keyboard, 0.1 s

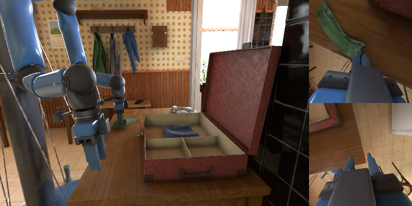R -161 264 418, 9 100 0, 0 0 -100, 40. L -198 319 899, -6 96 26, 20 27 -94, 8. Base. Camera 388, -1 24 97, 100 2 0

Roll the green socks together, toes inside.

R> f6
